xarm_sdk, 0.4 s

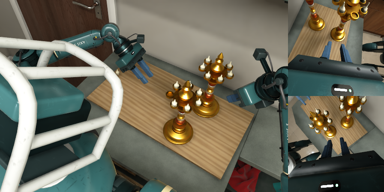R 489 -244 344, 26 46 -85, 87 -50 0, 26. L 510 72 225, 2 -71 -70, -100 -3 0, 29. Base. Camera -52 -268 927, 53 33 -78, 53 -85 0
right.set_servo_cartesian([488.8, -244.1, 344.1, -179.7, -32.1, 60.0])
right.set_gripper_position(201)
left.set_servo_cartesian([510.1, 72.0, 224.8, 179.9, -45.4, -88.3])
left.set_gripper_position(222)
base.move(0.0, 0.0, 0.0)

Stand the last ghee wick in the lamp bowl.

left.set_servo_cartesian([548.9, 152.5, 174.9, 179.6, -45.2, -78.4])
left.set_gripper_position(210)
base.move(-0.1, 0.1, 0.0)
